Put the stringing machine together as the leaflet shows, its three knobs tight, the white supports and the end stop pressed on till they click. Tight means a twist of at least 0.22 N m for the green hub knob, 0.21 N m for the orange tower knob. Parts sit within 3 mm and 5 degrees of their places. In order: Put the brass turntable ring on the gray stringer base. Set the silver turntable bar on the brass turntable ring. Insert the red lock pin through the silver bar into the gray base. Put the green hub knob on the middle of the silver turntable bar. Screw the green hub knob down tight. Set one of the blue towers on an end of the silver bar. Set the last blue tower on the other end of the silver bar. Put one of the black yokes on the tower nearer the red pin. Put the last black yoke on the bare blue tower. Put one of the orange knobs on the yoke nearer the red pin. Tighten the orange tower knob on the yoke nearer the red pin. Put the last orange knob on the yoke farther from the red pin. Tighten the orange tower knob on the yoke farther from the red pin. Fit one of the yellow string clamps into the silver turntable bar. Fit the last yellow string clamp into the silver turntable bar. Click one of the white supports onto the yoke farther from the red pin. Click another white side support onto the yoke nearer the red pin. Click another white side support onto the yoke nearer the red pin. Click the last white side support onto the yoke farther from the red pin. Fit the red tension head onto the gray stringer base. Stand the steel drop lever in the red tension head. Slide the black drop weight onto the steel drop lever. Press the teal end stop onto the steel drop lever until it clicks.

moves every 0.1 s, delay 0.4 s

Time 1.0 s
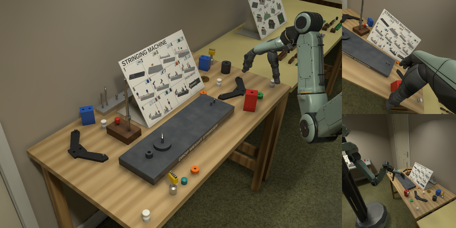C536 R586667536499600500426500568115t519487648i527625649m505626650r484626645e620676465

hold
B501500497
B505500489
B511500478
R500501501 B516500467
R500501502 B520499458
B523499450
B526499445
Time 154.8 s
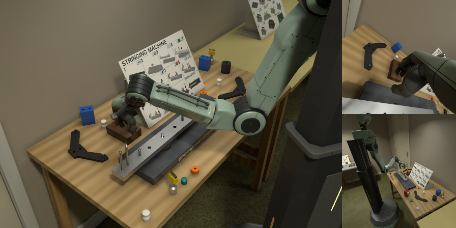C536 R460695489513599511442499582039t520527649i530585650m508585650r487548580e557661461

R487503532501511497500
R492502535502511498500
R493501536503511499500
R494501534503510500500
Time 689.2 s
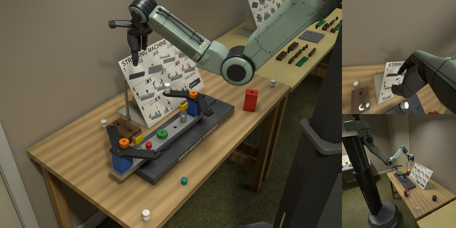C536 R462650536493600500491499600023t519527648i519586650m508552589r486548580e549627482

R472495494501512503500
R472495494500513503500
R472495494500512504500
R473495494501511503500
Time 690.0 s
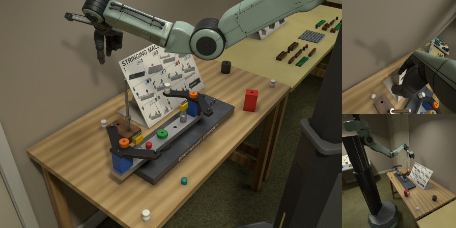C536 R439646532486599505527499596023t519527648i519586650m508552589r486548580e527607481

R497499500
hold
hold
hold
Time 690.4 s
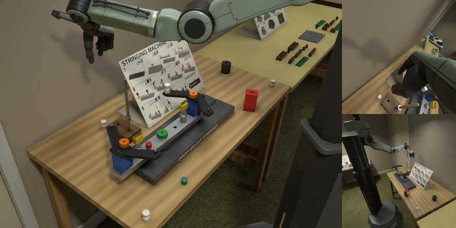C536 R432645530484598507537499593023t519527648i519586650m508552589r486548580e518594480

R501501500
R501504500e500503500
R500509500e499508500
R500513500e499513500
R500517500e500517500
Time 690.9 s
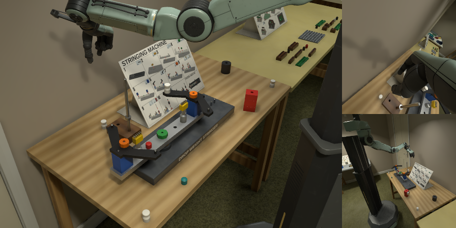C536 R431645530483598507538500593023t519527648i519586650m508552589r486548580e518593480

R500520500e500518500
R501523500e500518500
R500519500e499517500
R500518500e499518500
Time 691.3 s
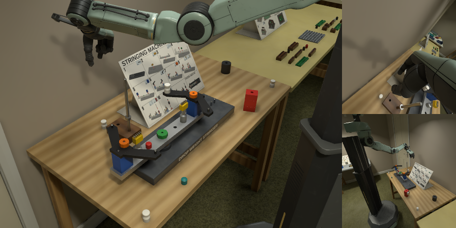C536 R431649530484598507538500593023t519527648i519586650m508552589r486548580e518596480

R500517500e500519500
R501518500e500519500
R501518500e500518500
R500516500e499517500
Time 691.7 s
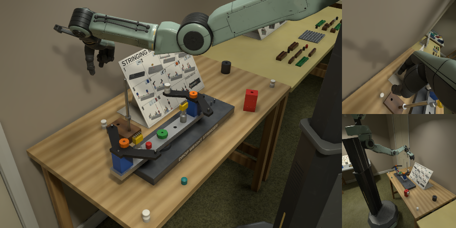C536 R431658530484598507538500593023t519527648i519586650m508552589r486548580e518604480

R500518500e499518500
R500519500e499518500
R500519500e500518500
R500516500e500518500
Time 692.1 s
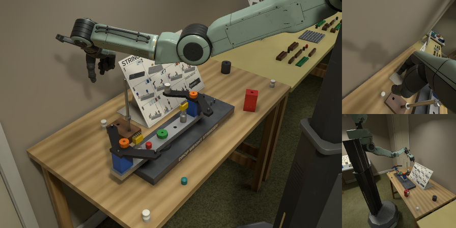C536 R431667530483598507538500593023t519527648i519586650m508552589r486548580e518614480

R501516500e500518500
R501516500e499517500
R500517500e499517500
R500518500e499518500
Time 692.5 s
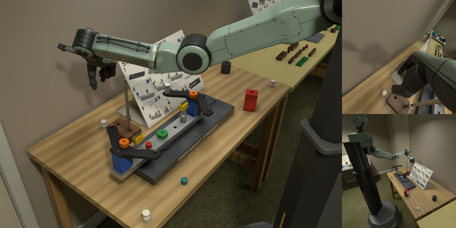C536 R431674530483598507538500593023t519527648i519586650m508552589r486548580e518620480

R500518500e499518500
R500518500e500518500
R500517500e500518500
R501517500e500518500
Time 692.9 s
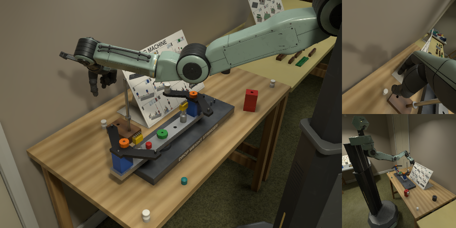C536 R431681530484598507538500593023t519527648i519586650m508552589r486548580e518628480

R501517500e500517500
R500516500e499516500
R500516500e499517500
R500516500e499518500
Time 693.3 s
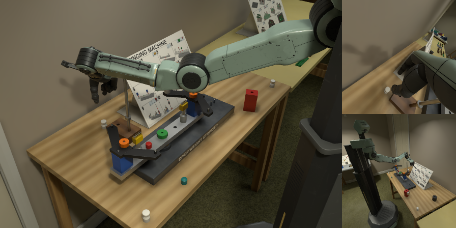C536 R431689530483598507538500593023t519527648i519586650m508552589r486548580e518636480

R500518500e499518500
R500518500e499518500
R500518500e500519500
R501518500e500519500
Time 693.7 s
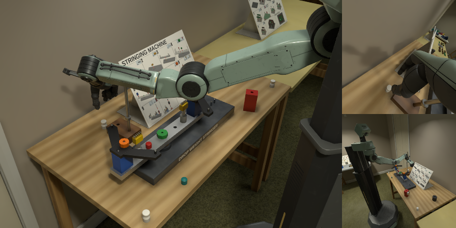C536 R431698530484598507538500593023t519527648i519586650m508552589r486548580e518645480

R501517500e500518500
R500513500e499517500
R500509500e499514500
R500504500e499508500
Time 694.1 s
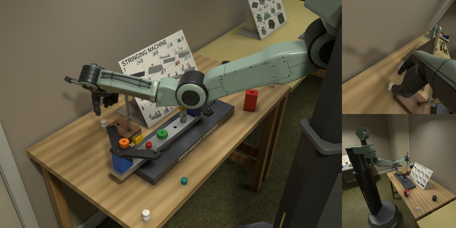C536 R431705530483598507538500593023t519527648i519586650m508552589r486548580e518651480

hold
hold
hold
hold
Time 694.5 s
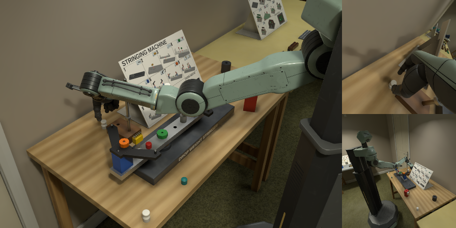C536 R431711530483598507538500593023t519527648i519586650m508552589r486548580e518659480

R500502500
R500503500
R500504499
R500505499
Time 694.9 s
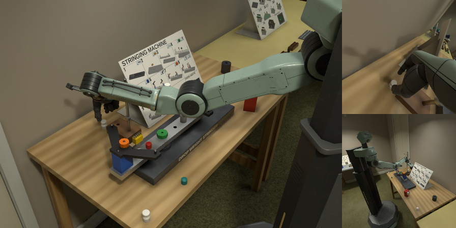C536 R431711530483598507538500593023t519527648i519586650m508552589r486548580e518659480

R500508499
R500510499
R500512499
R499512500
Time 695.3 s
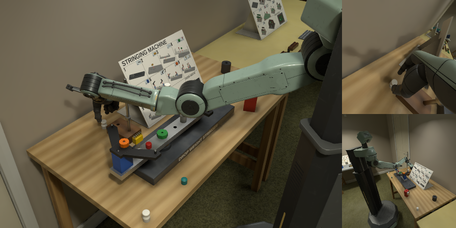C536 R431713530483598507538500593023t519527648i519586650m508552589r486548580e518659480

R500511500
R499510500
R500509500
R500507500
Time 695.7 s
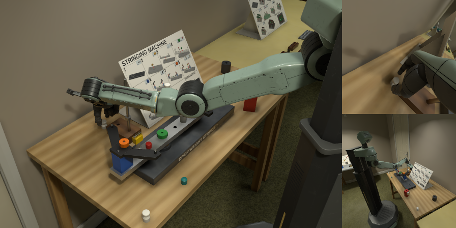C536 R431718530484598507538500593023t519527648i519586650m508552589r486548580e517659480

R500505500
R500502500
hold
hold
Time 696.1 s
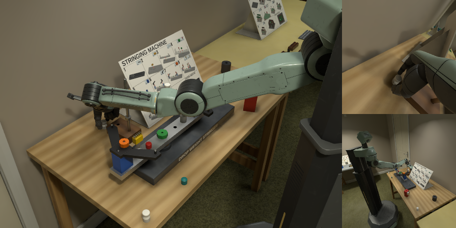C536 R431722530483598507538500593023t519527648i519586650m508552589r486548580e517658480

Rt500503500i500497500
Rt500504500i500496500
Ri500496500
Rt500503500i500495500
Rt500503500i501495500
Rt500503500i501495500
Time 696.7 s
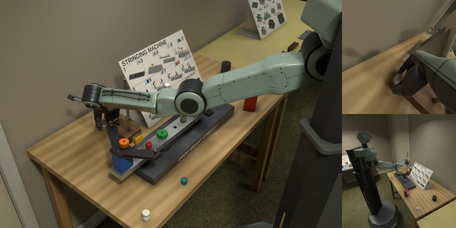C536 R431722530483598507538500593021t519528648i520585650m508552589r486548580e517658480

Rt500503500i501495500
Rt500503500i500496500
Rt500503500i500495500
Rt500503500i500495500
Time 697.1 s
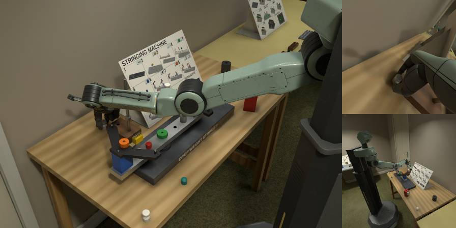C536 R431722530483598507538500593014t520532648i521579650m508553589r486548580e517658480

Rt500504500i499500500
Rt500508498i501492497m500500499r500500499
R500501500t501517495i503483494m500500496r500500497
Rt502523492i504475490r500500496
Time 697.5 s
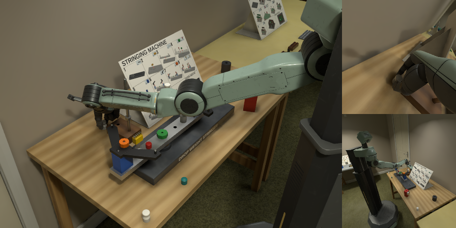C536 R431722530483598507538500593009t520535648i521574650m508553589r486548580e517658480

Ri504477491m500500496r500500496
Rt503523492i504477491m500500496r500500497
Rm500500496r500500497
Rm500500496r500501497
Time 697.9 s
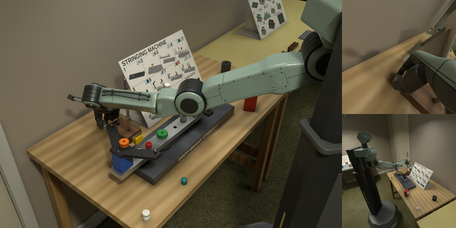C536 R431722530483598507538500593005t519538648i521571650m508553586r486548577e517657480

hold
Rm500500496r500501497
hold
Rm500500497r500501497
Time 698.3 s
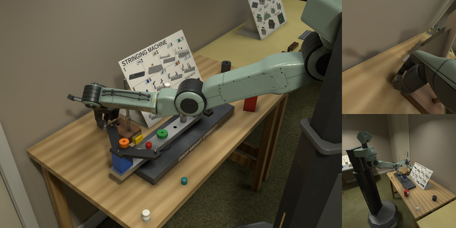C536 R431722530483598507538500593004t520539648i521571650m508553582r486548573e517657480

hold
hold
Rm500501499r500501499
hold
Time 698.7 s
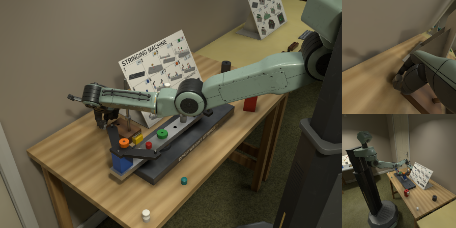C536 R431722530483598507538500593004t520539648i521571650m508553577r486550569e517657480

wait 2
R501500500
R501497500e499495500
R500493500e499489501
R500487500e499486500
R500484500e499484500
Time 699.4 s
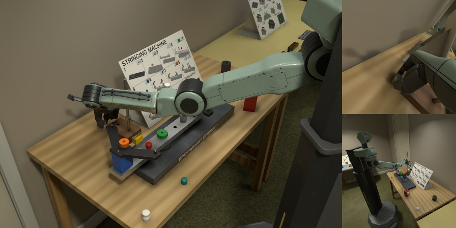C536 R431722530483598507538500593005t520539648i521571650m508554576r486551567e517657480

R500480500e499480500
R500477500e499478500
R500474500e500478500
R501472500e500479500
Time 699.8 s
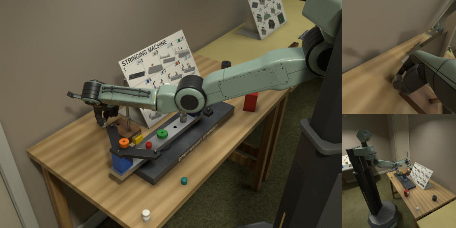C536 R431718530484598507538500593005t520539648i521571650m508554576r486551567e517654480

R501475500e500478500
R500477500e499477500
R500477500e499477500
R500478500e499477500
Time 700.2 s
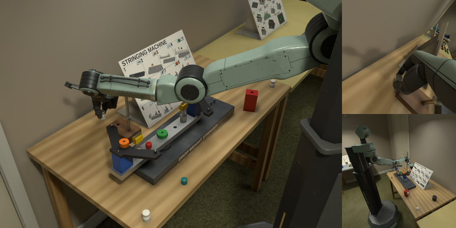C536 R431706530483598507538500593005t520539648i521571650m508554576r486551567e517643480

R501479500e499477500
R501478500e500477500
R500477500e500477500
R500477500e499477500
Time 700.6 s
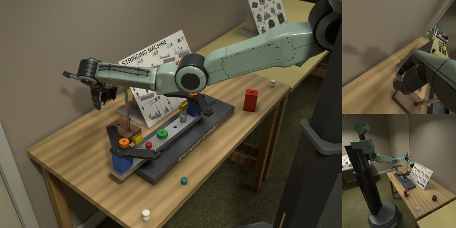C536 R431697530484598507538500593005t520539648i521571650m508554576r486551567e517635480

R500477500e499477500
R501477500e500478500
R501477500e500478500
R500478500e499477500
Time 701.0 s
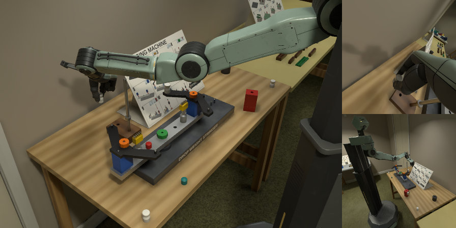C536 R431686530483598507538500593005t520539648i521571650m508554576r486551567e517623480

R500478500e499477500
R500477500e499477500
R500477500e499477500
R500477500e499478500
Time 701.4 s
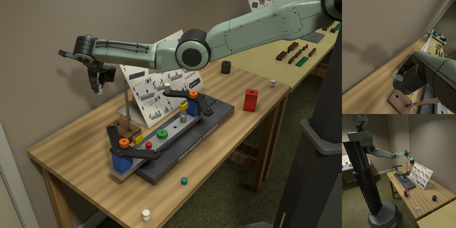C536 R431677530484598507538500593005t520539648i521571650m508554576r486551567e517616480

R501479500e500479500
R501478500e500478500
R500478500e499477500
R500478500e499477500
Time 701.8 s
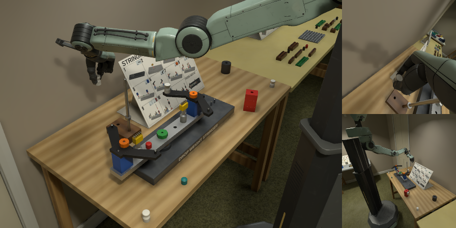C536 R431667530483598507538500593005t520539648i521571650m508554576r486551567e517605480

R500478500e499477500
R501479500e499477500
R501482500e499477500
R501487500e499480500
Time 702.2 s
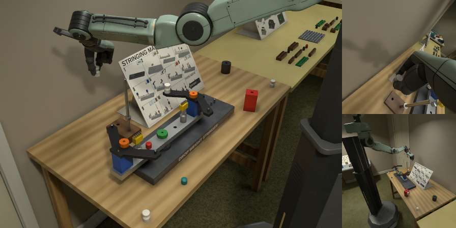C536 R431658530483598507538500593005t520539648i521571650m508554576r486551567e517596480

R500491500e499487500
R500495500
hold
R500499500
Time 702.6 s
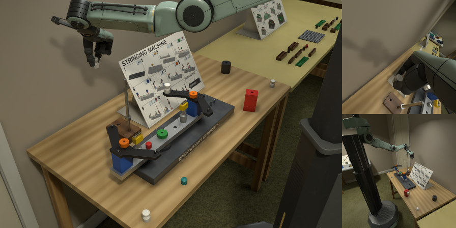C536 R431649530484598507538500593005t520539648i521571650m508554576r486551567e517583480

hold
Rt504522492
hold
hold
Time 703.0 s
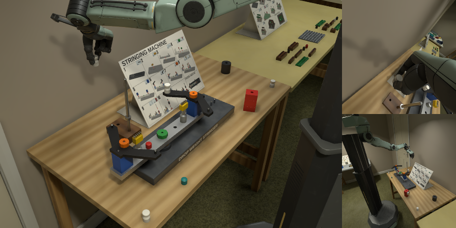C536 R431648530483598507538500593005t520539648i521571650m508554576r486551567e517583480

R501500498500499500500
R502501496500497500500
R503502493500494500500
R504503490500492500500
R505505486501490500500
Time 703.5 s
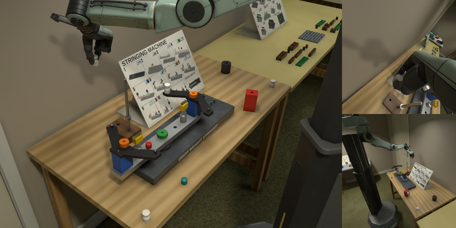C536 R431647530483598507537500593005t520539648i521571650m508554576r486551567e517584480

R506506484501489500500
R506506483501488500500
R506506483501487500500
R506506483501487500500
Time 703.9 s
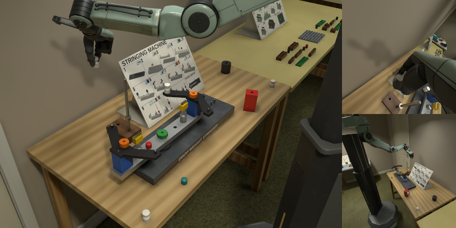C536 R432648527483598505530500595005t520539648i521571650m508554576r486551567e521591478

R506506484501487501500
R506505484500487501500
R506505483500487500500
R506505483501487500500
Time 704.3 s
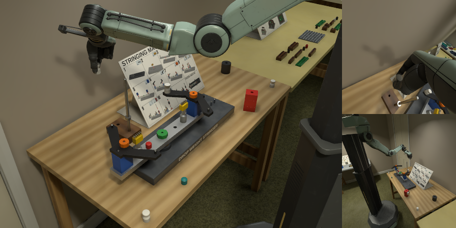C536 R434651519482598504512498599004t521539648i521571650m508554576r486551567e530603474

R506506483501487500500
R506506483501487500500
R506506483500487500500
R507506483500487500500
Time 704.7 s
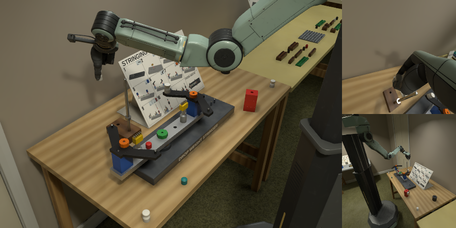C536 R437653512481598501492497600004t521539648i521571650m508554576r486551567e539612471

R507506483500487501500
R506506483501488501500
R506506483501488500500
R506506484500487500500
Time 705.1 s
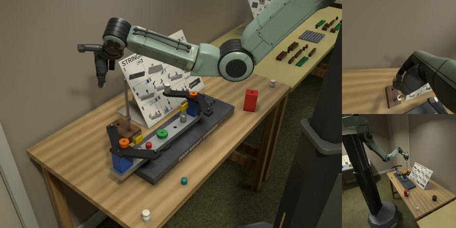C536 R440656503482598499470496595004t521539648i521571650m508554576r486551567e549620468

R506507484500487500500
R506507484500487500500
R506507483500487500500
R506506483501487501500
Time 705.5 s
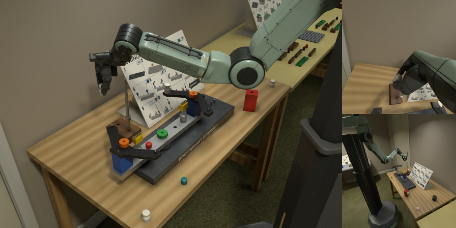C536 R443659495482598496452494588004t521539648i521571650m508554576r486551567e556625467

R507509483501489501500
R507513483500491500500
R508517484499494500500
R509518487500497500500
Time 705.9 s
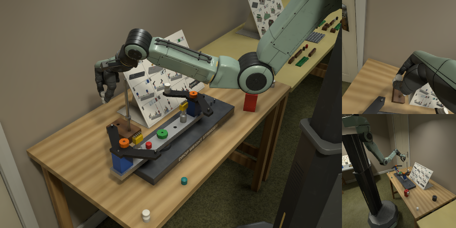C536 R445662489483598494437494578004t521539648i521571650m508554576r486551567e561627466

R508516490
R505511494
R502506497
Rt501522493
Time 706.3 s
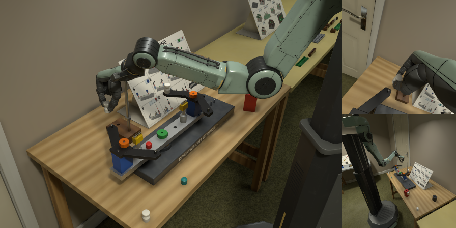C536 R448667481483598492427493568004t521539648i521571650m508554576r486551567e567630465

R500501500
hold
hold
hold
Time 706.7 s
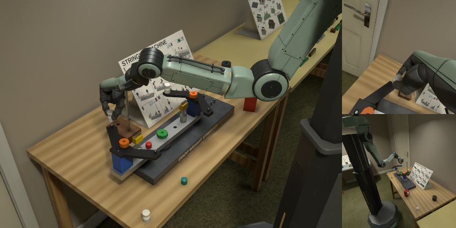C536 R450672478483598492427493568004t521539648i521571650m508554576r486551567e570631464

R500501500499500500500
R500503500
R499504501
R499505501499499500500
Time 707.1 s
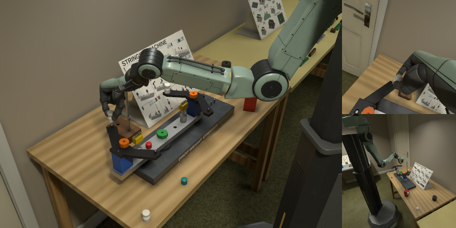C536 R450673478483598492427493568004t519539648i521571650m508554576r486551567e571632464

R499505501
R500505501499500499500t503522492
R500505501499500499500
R499503501
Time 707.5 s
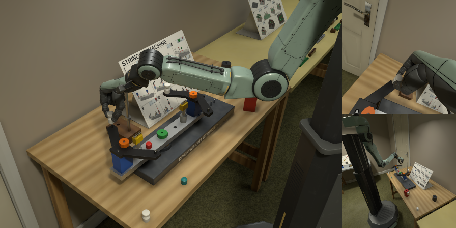C536 R450674478483598491426494567004t519539648i521571650m508554576r486551567e570631464

R500502501
hold
hold
hold
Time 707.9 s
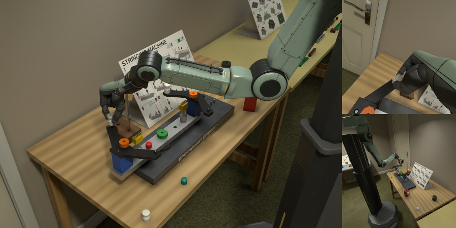C536 R450676479484598490426495567004t519539648i521571650m508554576r486551567e570631465

hold
R499500500
R499501500
R500501501
R500502501
R500502500
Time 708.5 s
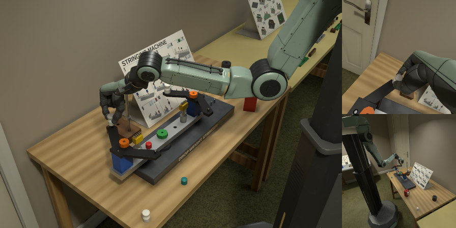C536 R450677479484598490426495567004t519539648i521571650m508554576r486551567e570631465

R500502500
R500504500
R500505500
R500500500
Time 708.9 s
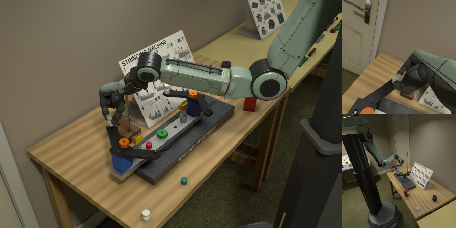C536 R450677479484598490426495567004t519539648i521571650m508554576r486551567e570631465

hold
hold
hold
hold
